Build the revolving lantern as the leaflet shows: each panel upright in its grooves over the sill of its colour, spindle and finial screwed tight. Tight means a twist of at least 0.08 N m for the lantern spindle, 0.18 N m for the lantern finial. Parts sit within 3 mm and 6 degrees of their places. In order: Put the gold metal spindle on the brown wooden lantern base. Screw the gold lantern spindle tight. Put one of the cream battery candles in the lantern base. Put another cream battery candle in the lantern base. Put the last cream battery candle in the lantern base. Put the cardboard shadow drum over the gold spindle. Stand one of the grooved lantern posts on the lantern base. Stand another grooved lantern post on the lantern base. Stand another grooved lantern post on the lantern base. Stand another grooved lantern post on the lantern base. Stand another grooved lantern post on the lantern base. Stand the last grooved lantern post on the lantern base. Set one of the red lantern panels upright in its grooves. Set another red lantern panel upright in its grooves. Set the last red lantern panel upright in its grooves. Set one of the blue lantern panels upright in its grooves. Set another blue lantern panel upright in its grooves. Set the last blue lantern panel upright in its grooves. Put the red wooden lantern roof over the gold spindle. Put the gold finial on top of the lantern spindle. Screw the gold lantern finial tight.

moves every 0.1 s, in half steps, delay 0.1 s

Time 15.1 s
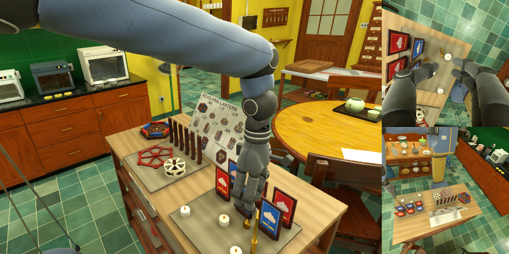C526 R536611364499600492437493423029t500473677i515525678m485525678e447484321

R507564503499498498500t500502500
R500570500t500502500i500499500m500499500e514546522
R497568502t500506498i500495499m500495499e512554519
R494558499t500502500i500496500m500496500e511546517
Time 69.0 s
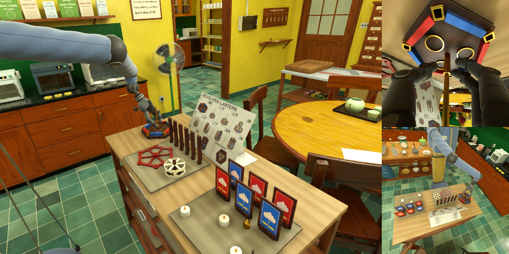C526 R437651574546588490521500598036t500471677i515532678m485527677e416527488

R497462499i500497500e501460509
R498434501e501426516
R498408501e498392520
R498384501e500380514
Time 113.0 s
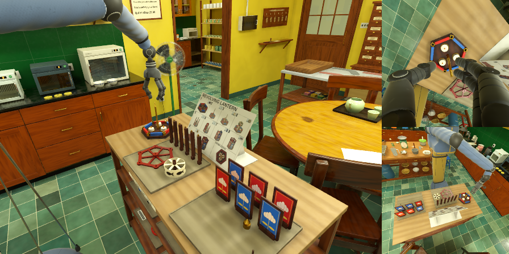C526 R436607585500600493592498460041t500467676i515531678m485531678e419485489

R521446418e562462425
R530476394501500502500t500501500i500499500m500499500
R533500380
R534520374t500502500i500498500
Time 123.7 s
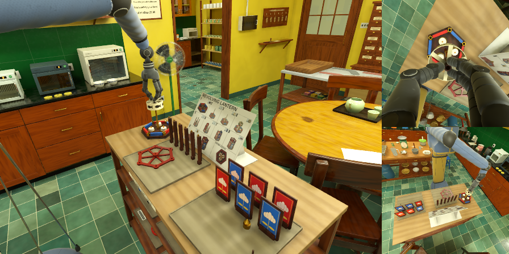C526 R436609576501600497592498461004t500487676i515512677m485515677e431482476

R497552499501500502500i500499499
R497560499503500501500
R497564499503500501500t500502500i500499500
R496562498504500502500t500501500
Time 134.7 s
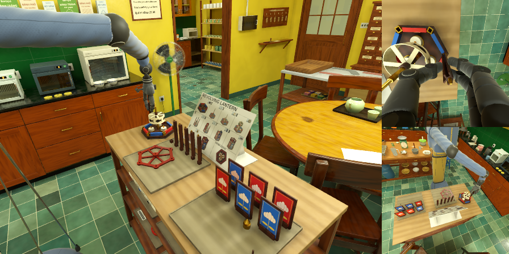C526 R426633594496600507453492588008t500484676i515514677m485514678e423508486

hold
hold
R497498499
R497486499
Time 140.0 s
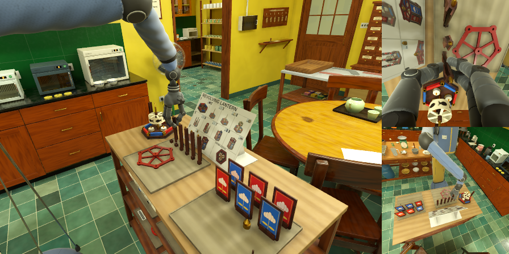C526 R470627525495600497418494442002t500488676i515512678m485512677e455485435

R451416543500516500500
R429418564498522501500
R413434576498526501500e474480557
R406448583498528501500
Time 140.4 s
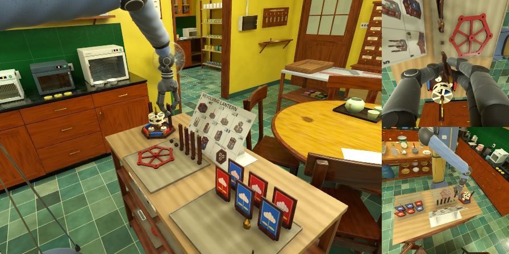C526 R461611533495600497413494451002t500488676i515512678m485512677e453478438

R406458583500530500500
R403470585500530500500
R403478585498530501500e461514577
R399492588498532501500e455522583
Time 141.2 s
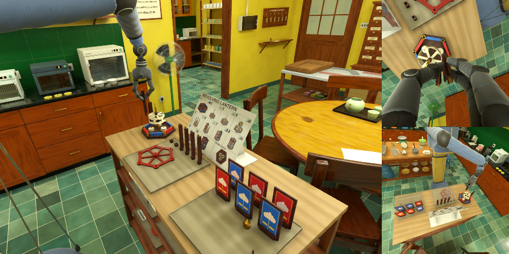C526 R422605569493600498401493493002t500488676i515512678m485512677e437482468

R472594523502508499500
R486580509502504499500
R494554502
R497524499
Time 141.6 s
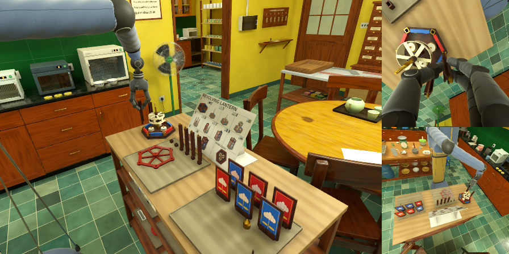C526 R415623575492600498400492501002t500488676i515512678m485512677e432497475

hold
hold
R499498498
R502498496501500502500
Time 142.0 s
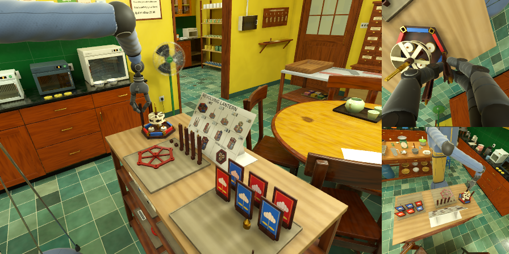C526 R415627575492600499400492501002t500488676i515512678m485512677e432499476

R501500497
R499504498
R496508500
R496510500
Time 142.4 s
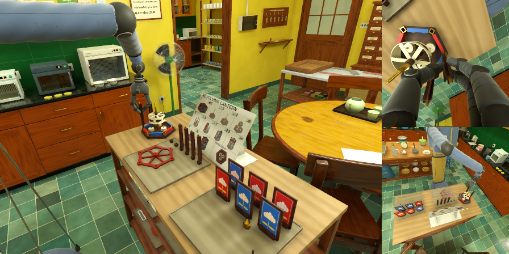C526 R415627575491600500400491501002t500488676i515512678m485512677e433500475

R496514500
R497516499e493512507
R497514499e493510507
R498510501e493510507
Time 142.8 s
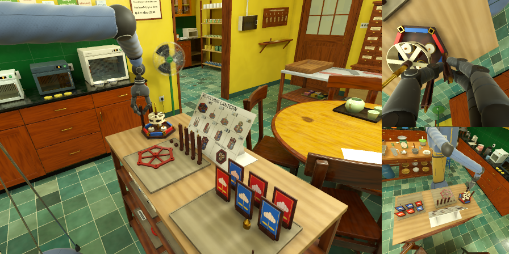C526 R415631575491600500400491501002t500488676i515512678m485512677e433501475

R497506499
hold
hold
hold
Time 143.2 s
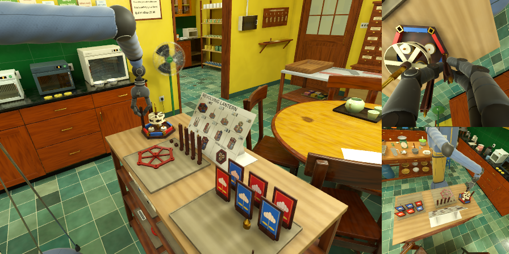C526 R415632575491600500400491501001t500488676i515512678m485512677e432502475

Rt500510496i500491497m500493497
Rt500499500i500499500m500499500
Rt500498500i500501500m500501500
Rt500497500i500503500m500503500
Rt500497500i500504500m500504500
Rt500493500i500508500m500508500
Rt500493500
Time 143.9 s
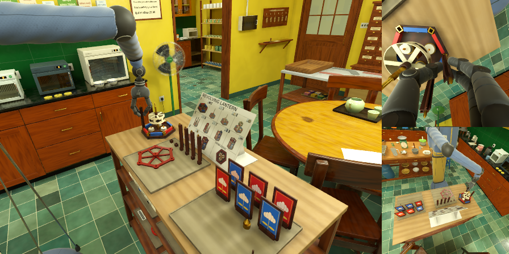C526 R415633575491600500400491501008t500484676i515515678m485515677e432502475

Rm500504500
Ri500502500
Rm500500501
R496486500
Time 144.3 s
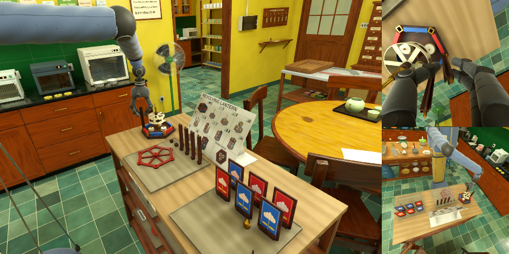C526 R415633575491600500400491501021t500478676i515522678m485521677e432502475

R496466500
R498436501
R498408501
R497394499
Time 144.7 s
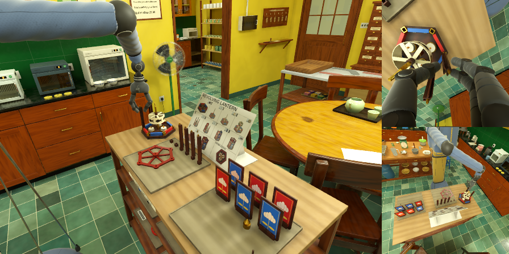C526 R415623575492600500400492501021t500478676i515522678m485521678e433498474

R496396498e501438494
R508416490498496501500e502442492
R524438478500492500500e512458478
R543464456500486500500t500499501m500501500
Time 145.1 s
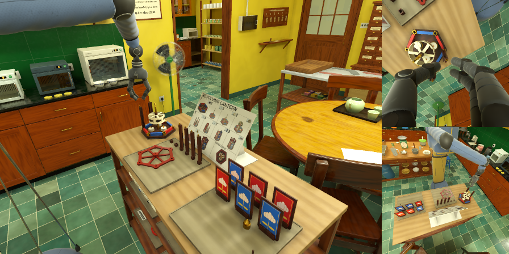C526 R417604573492600500400492499021t500478676i515522678m485521678e435484471

R567486434500480500500
R580504421500476500500t500499500i500501500
R587516417499476498500
R586522415499474498500t500499500m500501500e534498438
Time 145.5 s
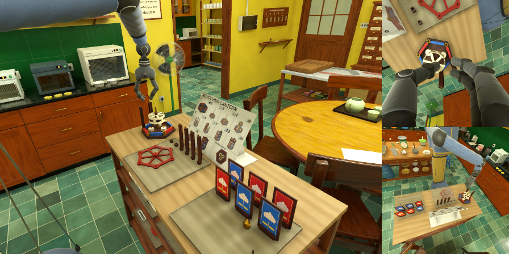C526 R432602559492600500402492484023t500477677i515522678m485522678e443479458

R586522415499474498500t500499500i500501500e531494437
R584522416499474498500t500499500i500501500m500501500e528494440
R586524415499474498500t500499500
R587524414499476498500t500499500i500501500m500501500
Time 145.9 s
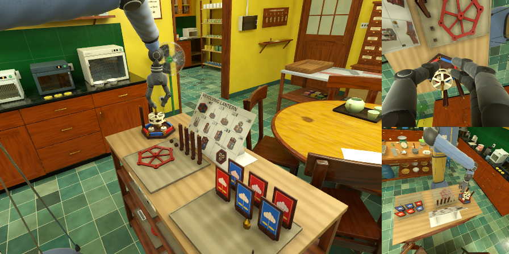C526 R451608541494600498406493465025t500476677i515523678m485523679e451477444

R587522414499476498500
R582522417499476498500
R577520423499476498500e515498453
R562514437501480497500t500499500i500501500m500501500
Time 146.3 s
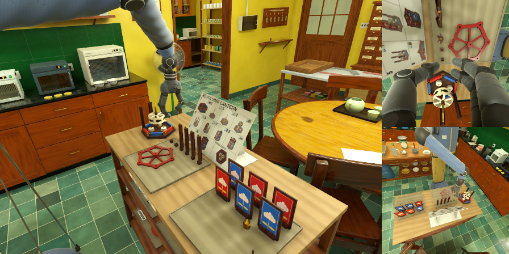C526 R470613523494600497414494449026t500475677i515524678m485524679e456478430

R543508456501486497500
R523506476
R508502490500498500500
hold
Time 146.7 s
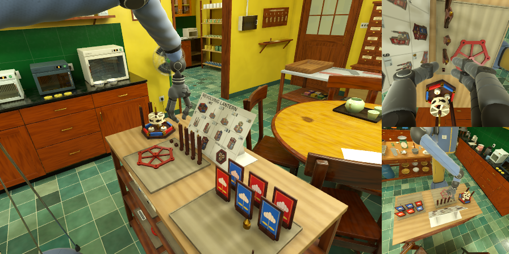C526 R479615515496600497419495442028t500474677i515524678m485524679e458477423

R496496500
hold
hold
hold
hold
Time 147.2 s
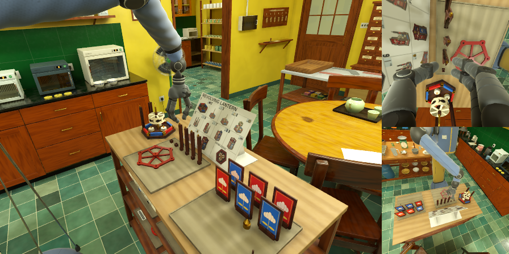C526 R479616514495600497419495442028t500474677i515525678m485524679e458477423

hold
R496518500497500499500
R494542499t500501500i500499500m500498500
R494562499t500504499i500497499m500496499e503564512
R499566498t500504500i500496500e505578504
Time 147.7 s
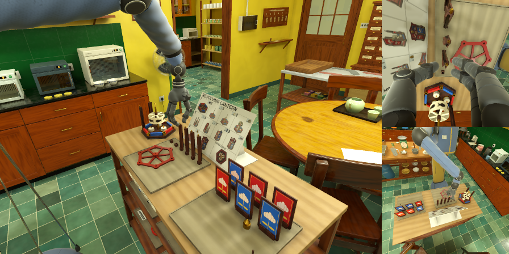C526 R478622514495600496419494442027t500474677i515524678m485524679e458480425

R498562497t500503499i500497499m500497499e503564505
R497544499t500506498i500494498m500494498
R496522500t500504500i500495500m500496500
R496506500i500497501m500497501
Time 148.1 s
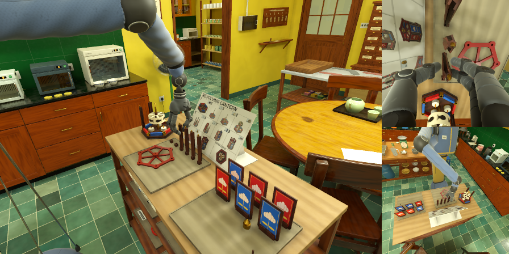C526 R479634514495600496419494442016t500480675i515519677m485519677e458492426

Rt500502501i500498501m500498501
Rt500503501i500496501m500496501
Rt500504500i500495500m500495500
Rt500504500i500495500m500495500
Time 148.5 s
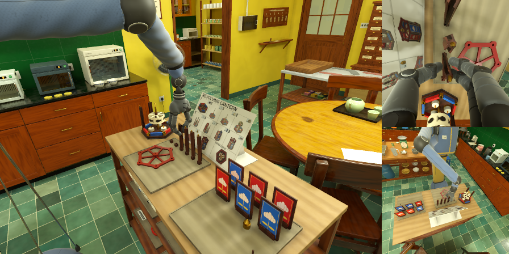C526 R478634514496600496419494442010t500483677i515516678m485515678e458493426

Rt500505500i500494500m500494500
R497494499t500502499i500498499m500498499
R497486499t500509496i500493497m500493497
R498476501t500517492i500487494m500487494
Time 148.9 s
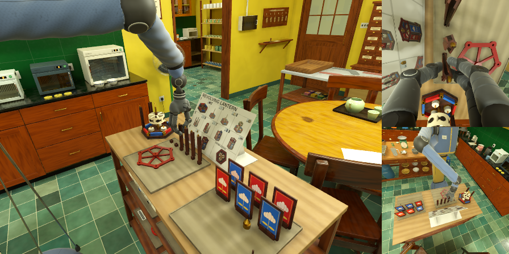C526 R479634514496600496419494442005t500485677i515513679m485512679e459492425

R497468502t500520490i500484493m500484493
R496468500
R496478500t500520490i500484493m500484493
Rt500519491
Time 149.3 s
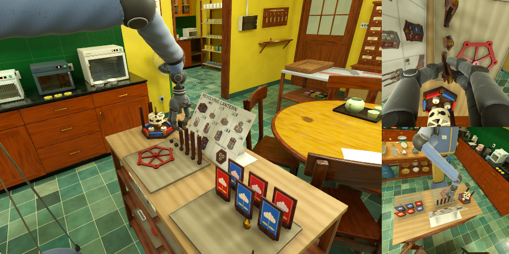C526 R479629514496600496419494442002t500487676i515511678m485511678e459489424

hold
hold
hold
R494476506500508500500
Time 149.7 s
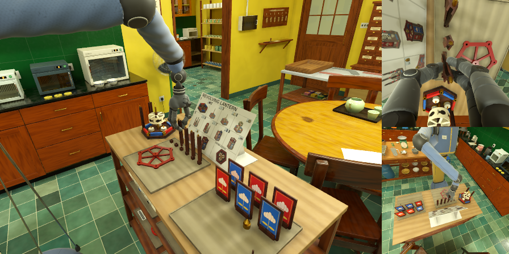C526 R479628514496600496419494442002t500487676i515511678m485511678e459489424

R490452518500518500500
R481438545501542497500
R470438569500566496500e488496541
R466446585500582496500e483508558
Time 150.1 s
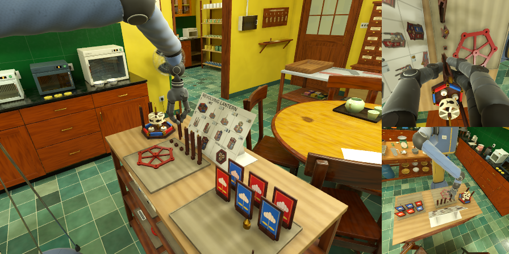C526 R476619521496600498408495461002t500487676i515511678m485511678e458487425

R465458591500586496500e480520565
R462468590500588496500e478526566
R462470590502588496500e477528564
R464470589502588496500e475526565
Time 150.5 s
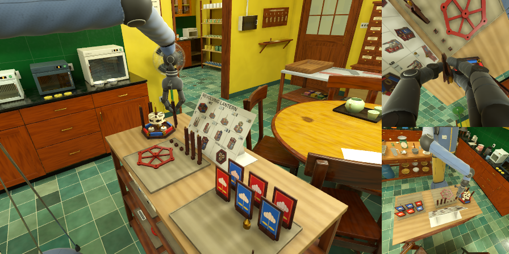C526 R469611540497600499403498524002t500487676i515511678m485511678e455489437

R462470590503590498500e471524570
R461474591503590498500
R462472590503588498500
R461482588503586498500e454506581
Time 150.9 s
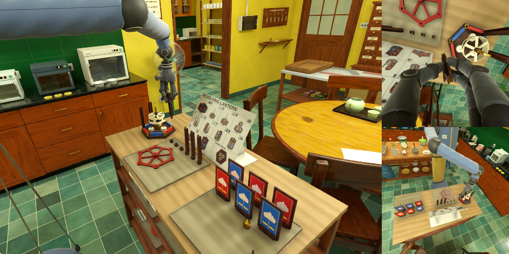C526 R462605559499600502438497579002t500487676i515511678m485511678e449493451

R463486587504586500500e450482582
R464492589504586500500e444482588
R466502588507588500500
R465526586507586500500
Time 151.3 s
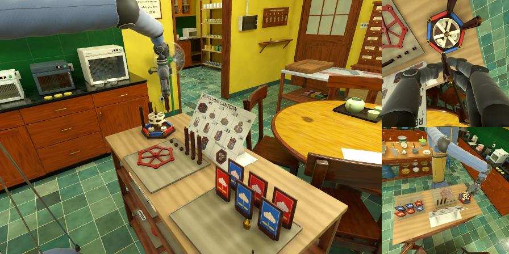C526 R455603578500600504497496600002t500487676i515511678m485511678e438491468

R467556578506578501500e429550583
R474576559504560500500e436550574
R482586540504540500500e448568549
R489580516504520500500e469568529
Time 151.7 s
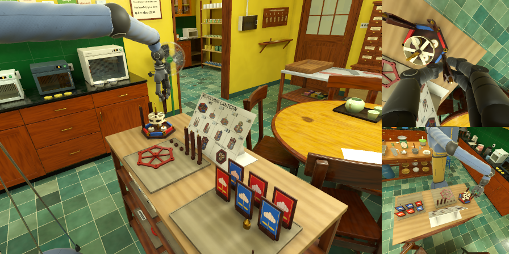C526 R449616594502600506547494588002t500487676i515511678m485511678e425499484

R495558503
R500530496
hold
hold
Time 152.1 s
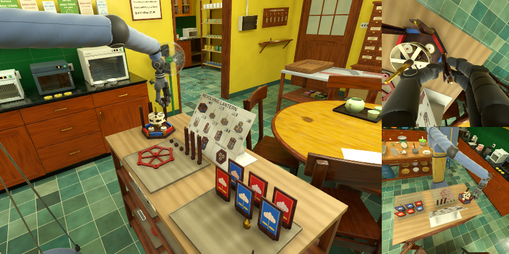C526 R449627595502600508552493585002t500487676i515511678m485511678e421509487

hold
hold
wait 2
R498498497
hold
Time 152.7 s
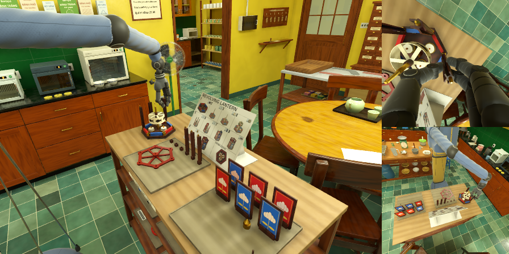C526 R449627595502600508551492585002t500487676i515511678m485511678e422509486

hold
hold
R494496499501500497500
hold
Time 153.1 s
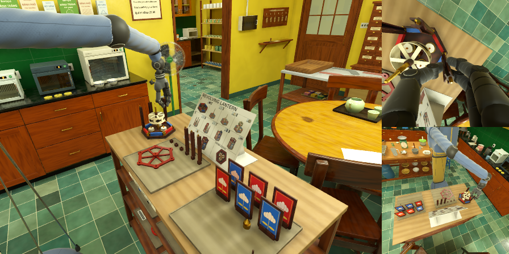C526 R449627595502600508551492585002t500487676i515511678m485511678e422509486

hold
R494502499502500499500
R494508499
R497512499
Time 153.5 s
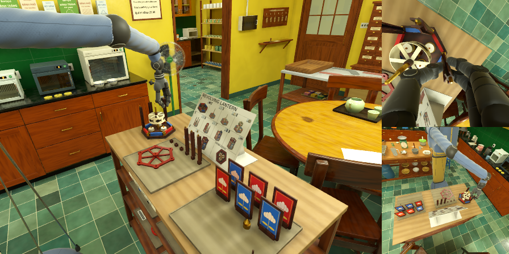C526 R448627594504600509551491585002t500487676i515511678m485511678e423509485

R497512499
R496514500
R496514500
R497512499
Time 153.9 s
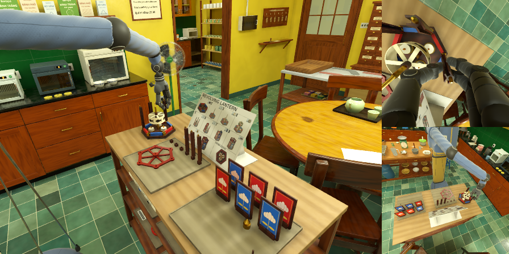C526 R448631595504600509551491585002t500487676i515511678m485511678e423511485

R496506498
R496502498
hold
hold
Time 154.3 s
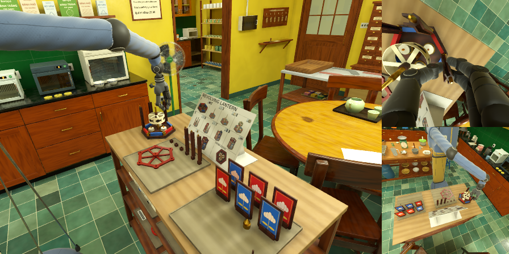C526 R449632595504600509551490585001t500487676i515511678m485511678e422512485

Rt500514494i500488495m500487495
Rt500505498i500496498m500496498
Rt500499500i500501500m500501500
Rt500498500i500502500m500502500
Rt500497500i500503500m500503500
Rt500496500i500504500m500504500
Rt500492500i500508500m500509500
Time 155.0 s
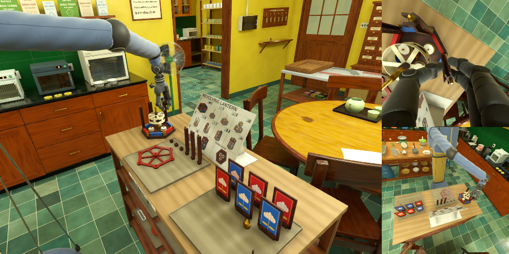C526 R448633595504600509551490585008t500484676i515514678m485514678e422513485

Rt500494500m500507500
hold
Rm500501500
R497492499
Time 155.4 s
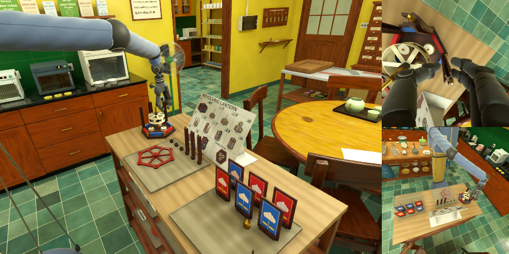C526 R448633595504600509551490585021t500478676i515521678m485522678e422513485

R497474499
R497450499
R497418499
R496394498500498500500e508438502
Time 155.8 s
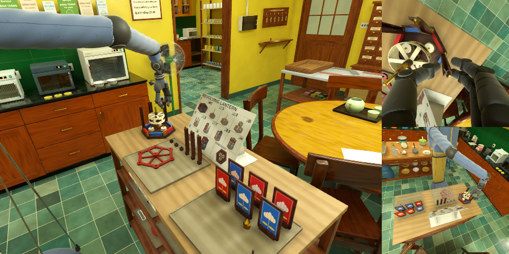C526 R449626595504600509551490585021t500478676i515522678m485521678e424510484

R501382487497488499500
R507384474497476499500
R517406449494456499500
R529430427493438500500t500499501m500501500e539436447
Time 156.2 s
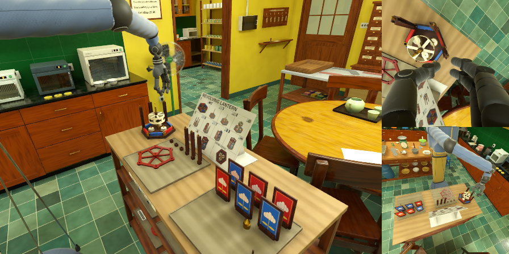C526 R450602591504600509540490591021t500478676i515522678m485521678e429494479

R538460410493424500500e541442441
R539480402492416498500
R539496397492412498500
R539510397493412500500t500499500i500501500m500501500
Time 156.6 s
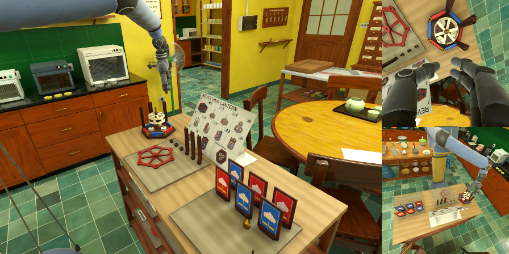C526 R458595571502600506484494599023t500476677i515522678m485522678e440480464

R539520397493412500500e531476440
R540524399493414500500e526476443
R540526399494414502500e522476446
R540530399495412503500t500499500i500501500m500501500
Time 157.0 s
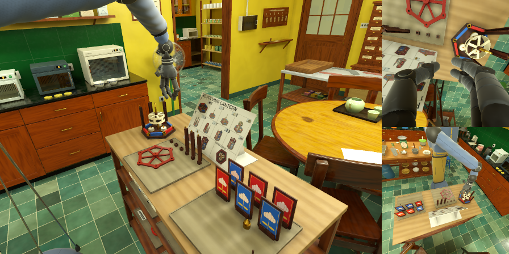C526 R466599552501600503433498575024t500476677i515523678m485523678e448473448

R540530399495412503500
R539532397497414502500
R539530397497414502500e513482456
R538530400497412502500t500499500i500501500e508480464
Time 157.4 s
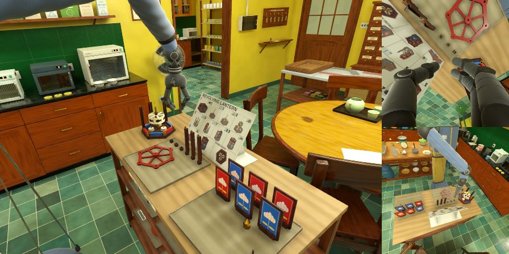C526 R476607527498600500401498512026t500475677i515523678m485524678e452468435

R537528405498416504500e505480471
R533526410498422504500e507488470
R527518431498440504500e511508469
R517512452499458503500e513522473
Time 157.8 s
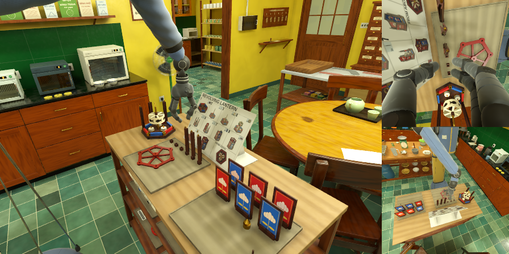C526 R485614508496600497412495454027t500474677i515524678m485524678e454462426

R507506474498480501500e509522485
Re503514501
hold
R495496503500500500500
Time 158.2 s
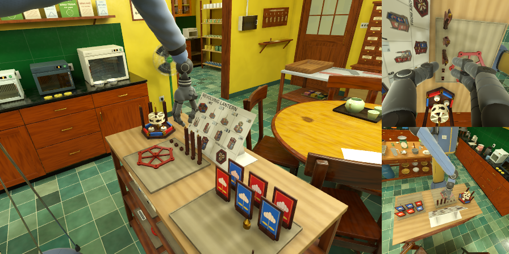C526 R487615503495600496419494442027t500474677i515524678m485524678e456464422

hold
R497502499
R496520498e507532500
R496540498t500501500i500499500m500499500e514560496
